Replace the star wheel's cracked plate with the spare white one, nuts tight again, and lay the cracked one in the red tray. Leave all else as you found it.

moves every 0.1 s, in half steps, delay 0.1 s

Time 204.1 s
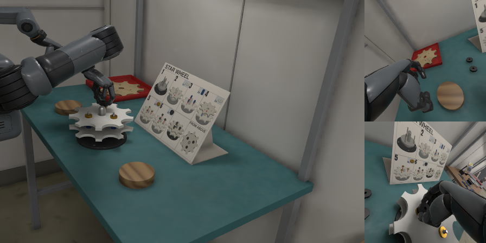C524 R430632585500600500596500473024t517527623i525567624m506568624r486543556e443558520 L369615636512599493448500415021t517479607i526428609m506456575r487459566e265566590

R504500499500614497500e460518537
R503500500500614500500
R501500499500614500500
R503500497501616499500
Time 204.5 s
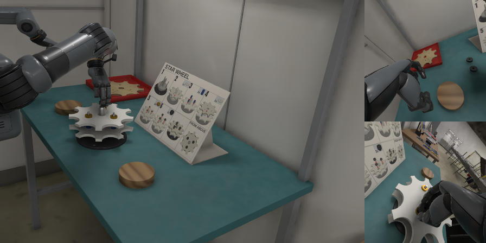C524 R430632585500600500532500405024t517527623i525567624m506568624r486543556e434561528 L368615636512599493448500415021t517479607i526428609m506456575r487459566e265566590

R501500499501616499500e535536485
R500500497500616500500
R500500497500614500500
R500500497500612500500
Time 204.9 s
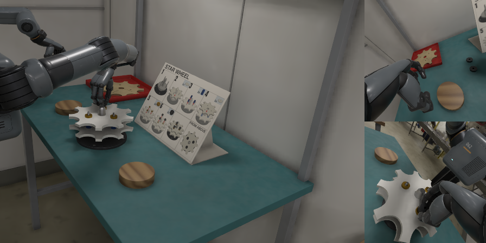C524 R431632585501600500458501409024t517527623i525567624m506568624r486543556e442569525 L369615636512599493448500415021t517479607i526428609m506456575r487459566e265565590

R500500497501596501500
R500500497501574501500
R499500499500544503500
hold
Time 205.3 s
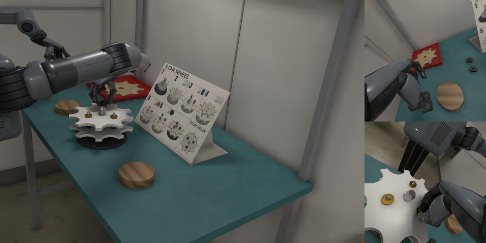C524 R430632585501600500405501468024t517527623i525567624m506568624r486543556e454569512 L369615636512599493448500415021t517479607i526428609m506456575r487459566e265565590

hold
R499500499500500500500
hold
hold
R492500491t501514497i500493499m500494498
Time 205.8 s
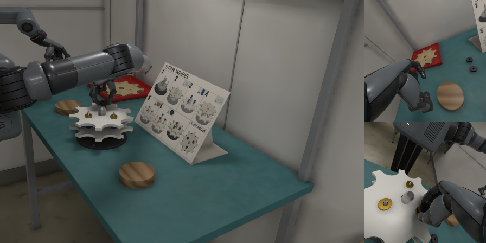C524 R430632585500600500403500475024t517527623i525567624m506568624r486543556e455569511 L369615636512599493448500415021t517479607i526428609m506456575r487459566e265565590

R482500484t500501500i500499500m500499500
R476502476t501500500i500502500m500501500
R473502467t502502499i500505500m500503500
R466502469t502505499i500505500m500504500
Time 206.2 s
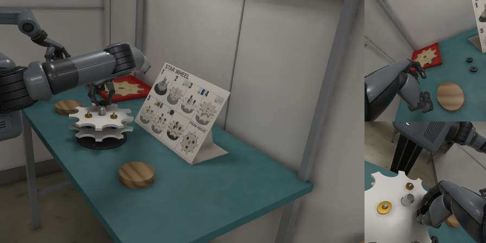C524 R429632583501600500403501475029t515520624i525565624m506566624r486543556e456568508 L369615636512599493448500415021t517479607i526428609m506456575r487459566e265565590

R461502480t500506499i500504500m500504500
R459500498t499499499i501508500m500508500r500499503
R463500514i501506501m500506501r500499505
R473500530t497496500m500504501r500499505
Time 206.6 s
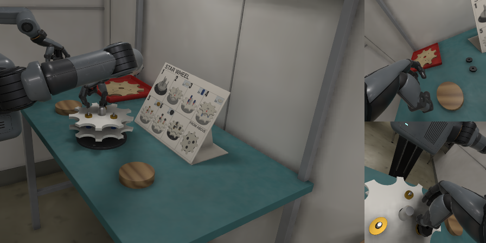C524 R422632578501600500403500475037t519519624i526573624m506573624r486543557e458567506 L369615635512599493448500415021t517479607i526428609m506456575r487459566e265565590

R486500540r500499505
R504500541t494495500m500501500r500499505
R522502537t495493500r500499504
R537504523t496491500r500499503
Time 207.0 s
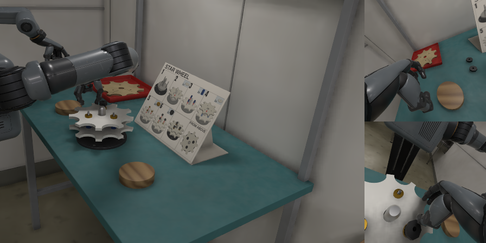C524 R417632584500600499403500475039t518522623i526577625m506577625r487541564e454568512 L368615635512599493448500415021t517479607i526428609m506456575r487459566e265565590

R541504505t498490501
R540502483t501491501
R531500469 L503498497
R516500462t505497500
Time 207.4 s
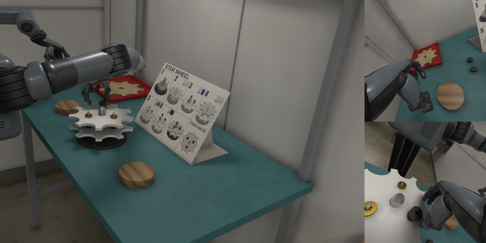C524 R424632587500600500403500474047t511514623i526577625m506577624r487540566e454570513 L368615636512599493448500415021t517479607i526428609m506456575r487459566e265565590

R500500460t506502500e517482466
R482500467t506505500 L497500497
R468498479t504507500 L496498499
R463498497t502507500
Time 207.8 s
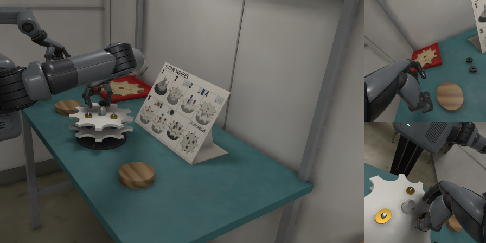C524 R425633579500600500403500475051t517509623i526577625m506577624r487540566e457567506 L369615635512599493448500415021t517479607i526428609m506456575r487459566e265566590

R465500512t500509500
R473500530t498509500 L499502501
R483500542t495506500
R501500544t494501500
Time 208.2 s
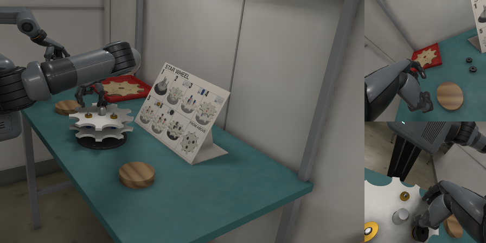C524 R419633579500600499403500475044t522516624i526577625m506577624r487540566e456567508 L369615635512599493448500415021t517479607i526428609m506456575r487459566e265566590

R521502538t494497500
R535504521t495495501
R542504503t497492501
R540502486t499491501
